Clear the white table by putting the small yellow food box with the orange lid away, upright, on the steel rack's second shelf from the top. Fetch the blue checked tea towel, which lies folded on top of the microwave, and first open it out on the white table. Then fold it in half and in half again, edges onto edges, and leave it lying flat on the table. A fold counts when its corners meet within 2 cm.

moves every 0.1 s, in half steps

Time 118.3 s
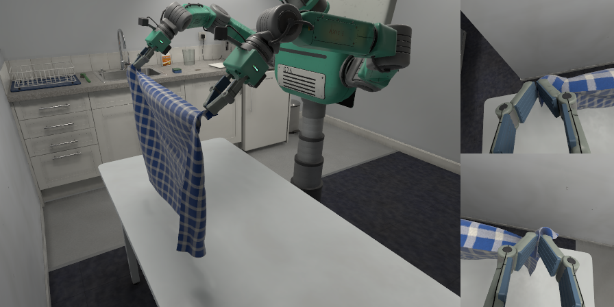C525 R426545528435567463451500587004e491515628 L495546406436567463450500587003e606525462

R529538521504500494500 L530536519502500495500e524520485
R540556526506500490500 L542552526505500493500
R553574534507500487500e481512525 L557572532506500490500
R565578539507500487500e481510528 L565576539507500487500
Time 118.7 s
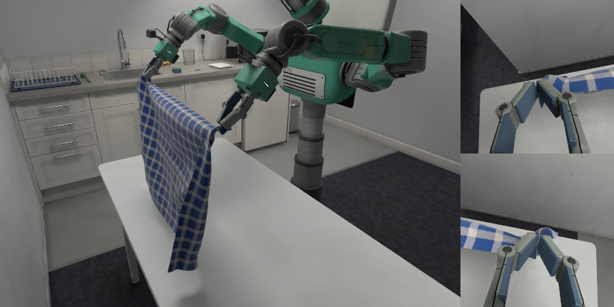C525 R433557532439572466451500587004e488514634 L503557410439571465450500587003e616528458

R570578545508500485500e483508529 L572576544508500485500
R575572549508500485500e487504527 L576572549510500484500
R579568549508500485500e489504523 L581568548510500484500
R581566548510500484500e491504518 L583566548510500484500
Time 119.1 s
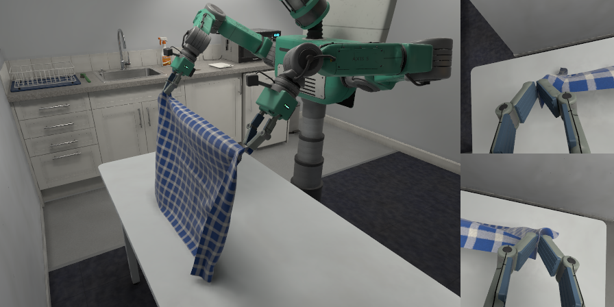C525 R448572541447579469451500587004e485514642 L518572419447579469450500587003e630532455

R579568549509500482500e489510517 L581568548511502486500
R576572547507500483500e488514515 L577570546512502485500
R572578544504498482500e484522513 L574576543513502486500
R568580541503498483500e483526511 L570580541514500488500
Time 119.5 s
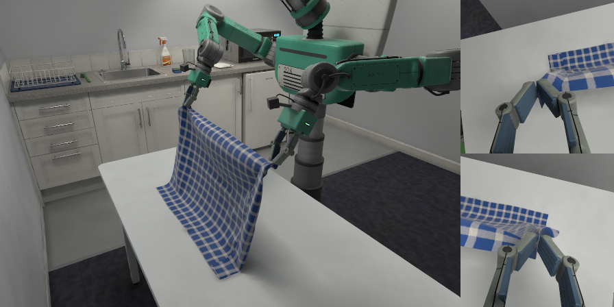C525 R464588550456586473450502587004e483516646 L533587428454586476451498587003e642538454

R566582541502498481500e480532510 L567584540515502490500
R564586541502498481500e481536507 L566584541517502489500
R564586541500498482500e480538506 L566584541517502489500
R564586541500498482500e480542506 L565584539515502490500
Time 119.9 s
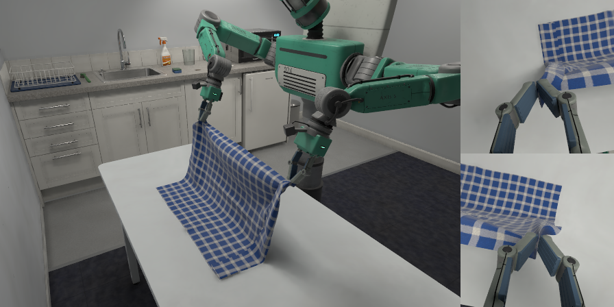C525 R477606558468591473450508586004e479522649 L547606435460591486452492587003e652546454

R566584541500498482500e481546503 L567584538515502490500
R564586541502498481500 L567586538515502490500
R565584539500498482500 L565584539516502492500
R565584539499498480500 L565584539516502492500
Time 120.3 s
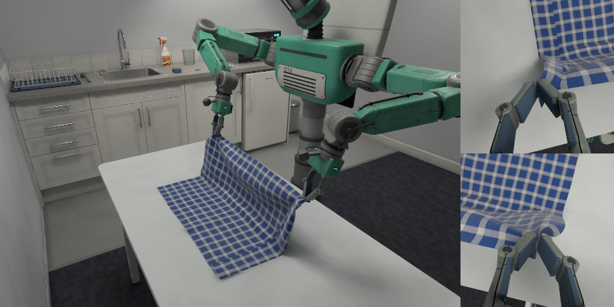C525 R490624565479594473450514585004e476531650 L560624442466594497452486587003e661553456

R566586541499498480500e482564500 L567584540515502490500
R564584541500498482500e483570502 L567582538515502490500
R564586541500498482500e487572497 L565582539515502490500
R563584540500498482500e490572498 L565582539516502492500
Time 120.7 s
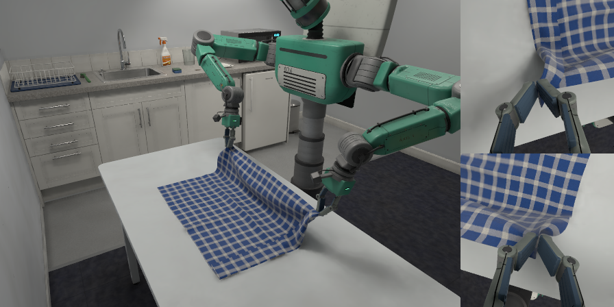C525 R503642573492596472451520585004e472544650 L574642450472596508453479586003e667558458

R565580539497496481500e491572505 L564578537517502494500
R561576541495496482500e492578515 L563574535518502495500
R560566539490496480500 L563566535521502498500
R557558536486496478500 L559556533525504501500
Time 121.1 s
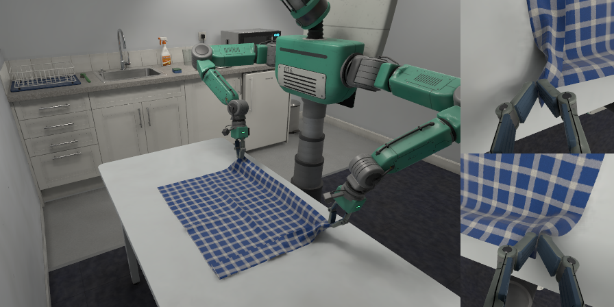C525 R516658580506595469452530583004e471560654 L586658457476595521453470583003e670561459

R552550536482496478500 L556546530527504504500
R550544535480496479500 L553542529528504506500
R546538533481496480500 L548538527527504504500
R540532526484498481500 L541532524522504504500
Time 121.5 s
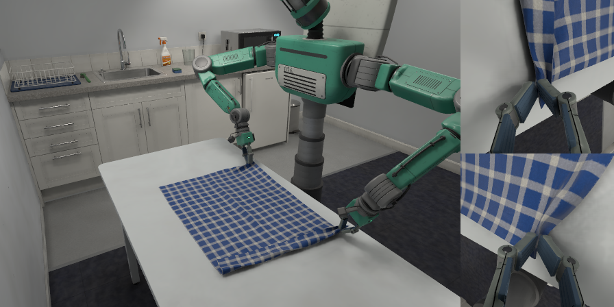C525 R526668587520588458456547577004e471575666 L597668463474588539457453577003e672563460

R528524519488498486500 L529522517516502505500
R517514511492498493500 L519512511511500503500
R508504507 L510502506
R505500504497500499500
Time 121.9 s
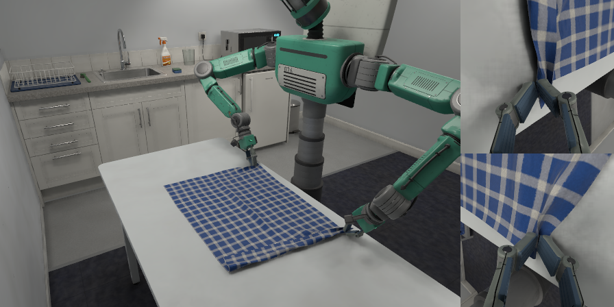C525 R530672590526584453458554573004e473581672 L602672465472584547458445573003e670563459

R501498502499500498500
hold
hold
hold
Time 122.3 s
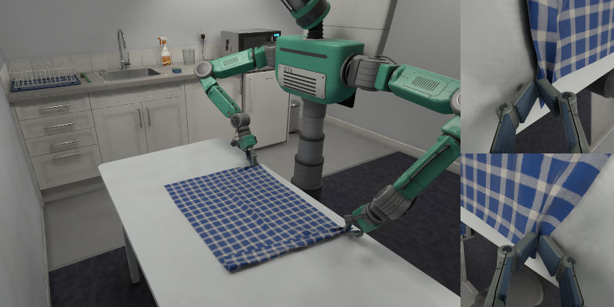C525 R530672590527584453459554573004e473581672 L602672465472584547458445573003e670563459

hold
hold
R498498501
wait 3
R502496504500500500504 L501496502500502500510
